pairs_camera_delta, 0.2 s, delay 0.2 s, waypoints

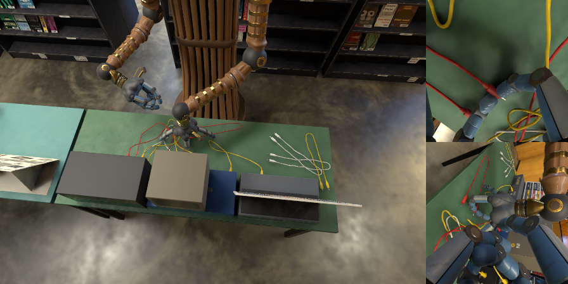R -277 -190 1273, 84 52 18, -19 58 -79, 0, tips 0 17 153, 17 0 179, 0 -24 111, -17 0 179. L -136 -19 1399, 2 42 91, 5 91 -42, 6, tips 0 13 160, 138 0 164, 1 -12 160, -143 0 159. Base. Camera 2061, -3 -41 -91

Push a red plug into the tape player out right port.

R: position x=+0 y=+0 z=+0 rotation rx=-0.2 ry=+0.0 rz=+0.3 thumb thumb_x=+0 thumb_y=+2 thumb_z=+0 index index_x=+0 index_y=+0 index_z=+0 middle middle_x=+0 middle_y=-1 middle_z=+2 ring ring_x=+0 ring_y=+0 ring_z=+0 | L: position x=+1 y=-6 z=-10 rotation rx=+0.3 ry=+0.1 rz=-0.6 grip=-6 thumb thumb_x=+0 thumb_y=-5 thumb_z=-3 index index_x=-13 index_y=+0 index_z=+8 middle middle_x=-1 middle_y=+8 middle_z=-5 ring ring_x=+12 ring_y=-1 ring_z=+9 | base forward=+0 left=+0 turn_left=+0.0
